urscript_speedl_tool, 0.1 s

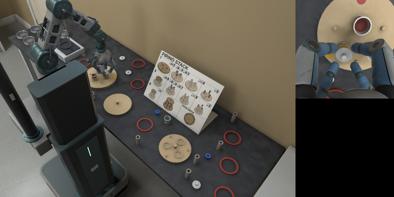R -272 1071 1211, 0 100 0, 0 0 100, 45, tips 0 -32 158, 32 0 157, 0 32 157, -32 0 158. Base. Camera 1907, 0 74 67, 100 0 0

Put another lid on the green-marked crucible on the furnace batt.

speedl(in_tool([-0.006, 0.013, -0.086, 0.00, 0.00, 0.00]), a=5)
rq_move(183)
set_thumb([0.000, 0.000, 0.000])
set_index([0.000, 0.000, 0.000])
set_middle([0.000, 0.000, 0.000])
set_ring([0.000, 0.000, 0.000])
set_base([0.000, 0.000, 0.00])
